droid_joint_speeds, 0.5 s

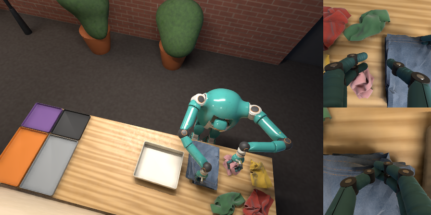R joints 85 34 -71 69 -108 77 -36, 609 -92 908, 26 0 -97, -1 -100 -1, 0, tips 0 -1 143, 12 2 145, -12 2 145. L joints 100 61 -76 118 -106 81 -9, 493 127 1062, 50 0 -87, 0 -100 0, 37, tips 0 28 146, 12 -27 147, -12 -26 147. Torso joints 485. Base. Camera 880 -436 2483, -48 -6 -87, -22 97 5

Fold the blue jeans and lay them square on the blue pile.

[-0.03, -0.01, -0.02, 0.01, -0.03, -0.03, 0.02, 1.00, 0.000, 0.000, 0.000, 0.000, 0.000, 0.000, 0.000, 0.000, 0.000, 0.00, 0.00, 0.00, 0.00, 0.00, 0.00, 0.00, 0.71, 0.000, 0.000, 0.000, 0.000, 0.000, 0.000, 0.000, 0.000, 0.000, 0.000, 0.000, 0.000, 0.000]
